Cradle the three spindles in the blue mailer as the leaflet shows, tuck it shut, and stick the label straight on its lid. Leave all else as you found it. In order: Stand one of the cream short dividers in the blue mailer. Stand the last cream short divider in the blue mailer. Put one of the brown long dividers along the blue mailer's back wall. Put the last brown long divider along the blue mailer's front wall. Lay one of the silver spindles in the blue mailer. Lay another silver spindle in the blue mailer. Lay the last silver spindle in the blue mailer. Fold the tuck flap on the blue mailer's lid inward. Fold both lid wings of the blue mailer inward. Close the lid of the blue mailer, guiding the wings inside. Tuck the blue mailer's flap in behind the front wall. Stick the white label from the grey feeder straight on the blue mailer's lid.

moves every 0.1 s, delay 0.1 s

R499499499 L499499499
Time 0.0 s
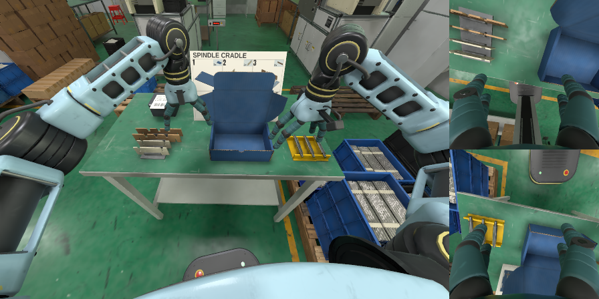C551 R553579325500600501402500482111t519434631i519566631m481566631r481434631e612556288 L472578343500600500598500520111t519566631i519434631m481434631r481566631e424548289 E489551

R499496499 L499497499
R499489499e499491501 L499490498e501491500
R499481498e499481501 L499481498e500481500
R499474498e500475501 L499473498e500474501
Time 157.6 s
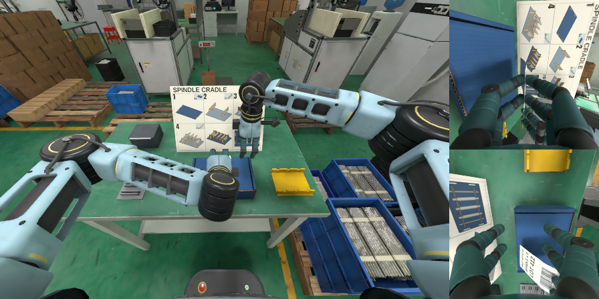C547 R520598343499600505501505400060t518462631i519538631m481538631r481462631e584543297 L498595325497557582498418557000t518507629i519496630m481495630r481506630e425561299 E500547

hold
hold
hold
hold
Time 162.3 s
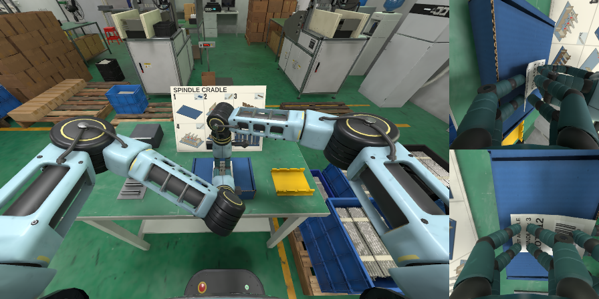C547 R499617340499600505501505400007t518488631i519512631m481512631r481488631e567551302 L500614319497567574493426566014t518524629i519494629m481495629r481515630e433553302 E500547

Lt500501500r500507501
Lr500507501
Ri500502502m500502502 Lr500507500
Lm500500499r500506500
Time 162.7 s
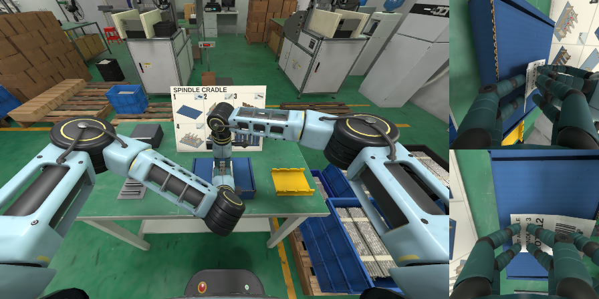C547 R499617340499600504501504400007t519488631i519512631m481512631r481488631e567551302 L500614319497567574493426566015t518527630i519495629m481495629r481524631e433553302 E500547

Rt500500501 Lr500505500
R500506500t499500500
Ri500503501
R500505500 L500501501
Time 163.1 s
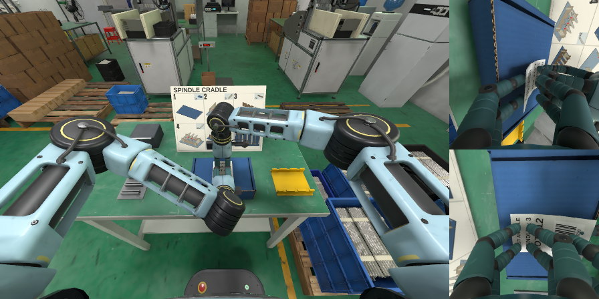C547 R499617340499600504501504400007t519488631i519511631m481511631r481488631e567551302 L500614319497567574493426566015t518527630i519495629m481495628r481529631e433553302 E500547

hold
Rm500503501
R500506499i500503501
hold
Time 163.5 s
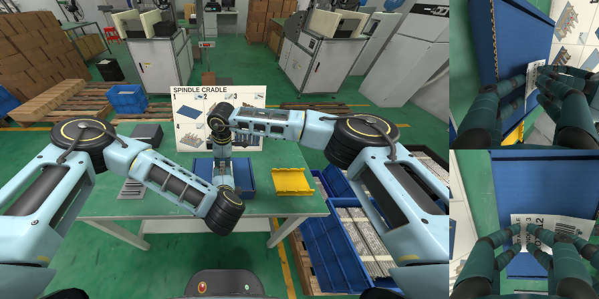C547 R499617339499600504501504400008t518488631i519512631m481512631r481488631e567551302 L500615319497567574493426566015t518527630i519495629m481495628r481529631e433554302 E500547

Ri500504502
R500505500i500504502
L500499496e502495501
L500499487e508489501
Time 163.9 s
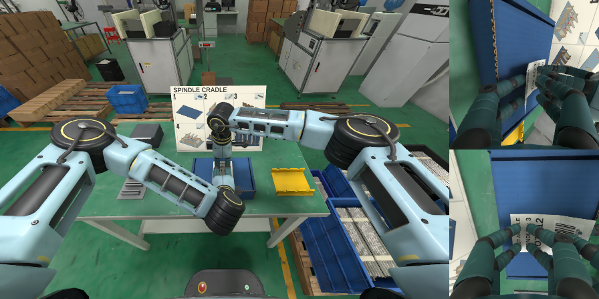C547 R499617339499600504501504400007t518488631i519511631m481511631r481488631e567551302 L500615319497567574493426566015t518527630i519495629m481495628r481529631e433554302 E500547

R500506499i500504502m500503501 L501499479e515487501
R500506499 L501498472e518485501
Rm500502501 L497494472496501500500e507482500
R500505499 L488489481491501501500t500501500
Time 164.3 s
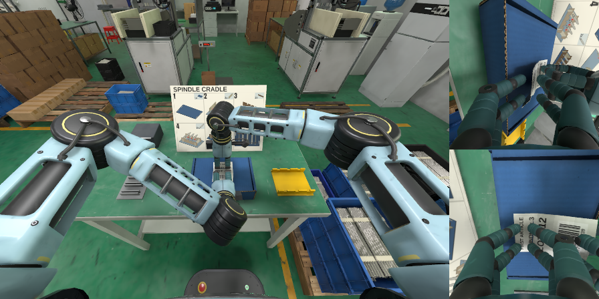C547 R499616339499600504501504400009t518488631i519513631m481513631r481488631e567551302 L500614313497567575493426566015t518527630i519495629m481495629r481529631e438549302 E500547

L478484490485502501500t500502501
L470479496481502501500t500502501
R500506500 L463475500478502501500
L456474504477502501500t500501500
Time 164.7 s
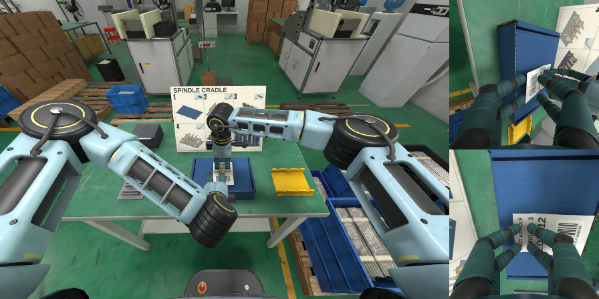C547 R499617339499600504501504400008t518488631i519512631m481512631r481488631e566551302 L494610308498577564495436576017t518529631i519495629m481495628r481529631e428544300 E500547

L449475507478502500500e424495461
L443477511481501499500
L440481513483501499500
L441483514485500500500
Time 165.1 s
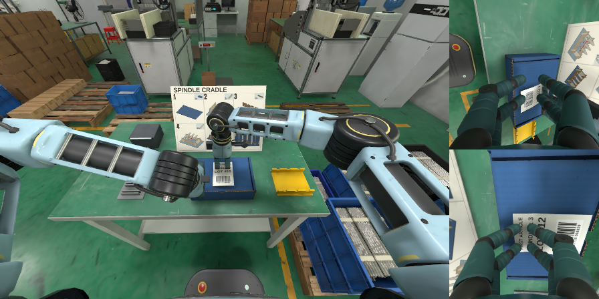C547 R499617339499600504501504400008t518488631i519512631m481512631r481488631e567551302 L477601310499591542497458591018t518530631i519495629m481495628r481529631e403540288 E500547

R500505500 L448486512487500500500
Rm500502501 L458489510490500500500
L472493507493500500500
R500506500 L485496504
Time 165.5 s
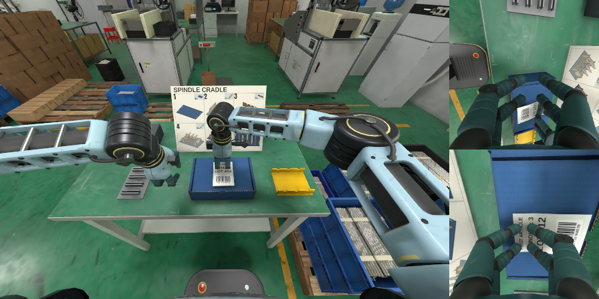C547 R499617339499600504501504400008t518488631i519512631m481512631r481488631e567551302 L459596314500596527497473596018t518530631i519495629m481495628r481529631e387542273 E500547

hold
Ri500503501
hold
hold
R501504496
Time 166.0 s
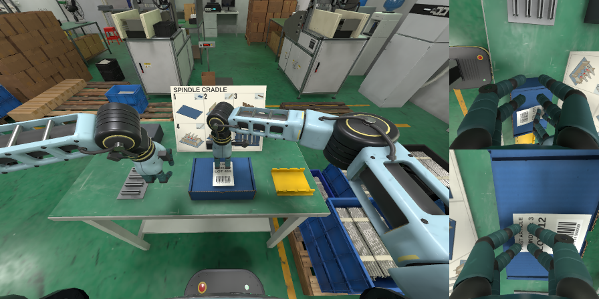C547 R499617340499600504501504400008t518488631i519512631m481512631r481488631e567551302 L455595315500597524497476597018t518530631i519495629m481495628r481529631e385543270 E500547

R501501489
R501501481
R501502476t500501500m500503502
R501502474
